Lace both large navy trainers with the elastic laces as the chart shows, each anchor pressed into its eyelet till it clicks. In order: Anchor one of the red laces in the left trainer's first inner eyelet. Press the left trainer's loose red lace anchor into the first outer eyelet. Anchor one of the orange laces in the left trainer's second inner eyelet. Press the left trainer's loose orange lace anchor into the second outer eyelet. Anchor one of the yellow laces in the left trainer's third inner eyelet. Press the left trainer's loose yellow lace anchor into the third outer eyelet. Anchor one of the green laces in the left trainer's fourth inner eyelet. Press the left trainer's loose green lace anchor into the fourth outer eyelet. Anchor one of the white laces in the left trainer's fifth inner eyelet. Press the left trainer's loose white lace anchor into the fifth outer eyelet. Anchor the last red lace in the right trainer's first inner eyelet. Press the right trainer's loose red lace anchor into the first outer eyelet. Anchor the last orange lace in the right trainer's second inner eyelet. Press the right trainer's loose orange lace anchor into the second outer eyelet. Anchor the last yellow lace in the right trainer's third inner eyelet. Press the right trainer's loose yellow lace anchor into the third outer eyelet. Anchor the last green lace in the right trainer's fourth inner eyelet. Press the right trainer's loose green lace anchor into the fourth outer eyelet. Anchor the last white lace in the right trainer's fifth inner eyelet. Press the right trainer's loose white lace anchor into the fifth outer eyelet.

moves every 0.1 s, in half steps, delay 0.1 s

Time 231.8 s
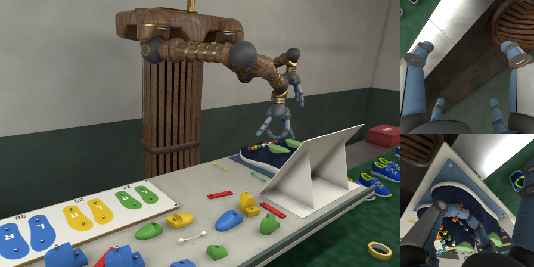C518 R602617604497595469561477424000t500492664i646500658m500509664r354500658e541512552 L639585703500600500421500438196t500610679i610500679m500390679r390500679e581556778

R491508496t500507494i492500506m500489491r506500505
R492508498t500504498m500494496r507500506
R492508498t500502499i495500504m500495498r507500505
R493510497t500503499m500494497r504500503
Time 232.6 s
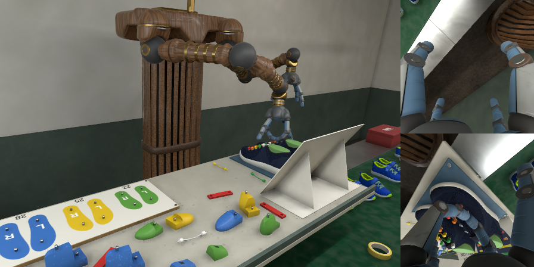C518 R602619604497595468561477425000t500494661i636500666m500508662r365500666e541514552 L639585703500600500421500438196t500610679i610500679m500390679r390500679e581556778

Rt500502499i499500500m500495497r499500500
Ri502500498r498500499
Rr498500499
R497498499r498500498
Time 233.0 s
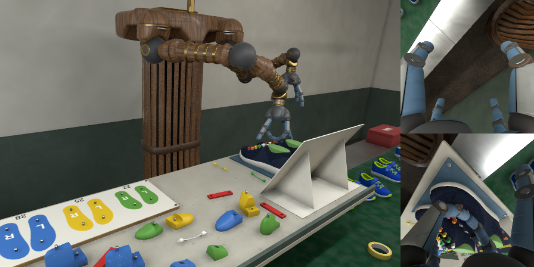C518 R602619603497595468561477425000t500494661i634500667m500508662r364500666e541514552 L639585703500600500421500438196t500610679i610500679m500390679r390500679e581556778

Rr499500499
Rm500494497
Rt500503498m500493496
R496498500t500504498i499500501m500492495r501500501
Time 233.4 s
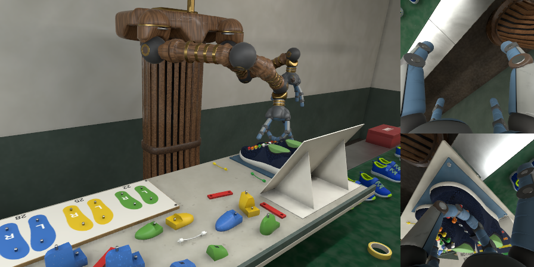C518 R602619603497595468561477424000t500493662i637500665m500508663r363500665e541514552 L639585703500600500421500438196t500610679i610500679m500390679r390500679e581556778

Rt500503499m500494497
Rt500503498m500494496
Ri501500500
Rr500500499
R496502500t500502498i501500499m500495496r499500499
R493506500t500496499i504500497m500501498r495500496
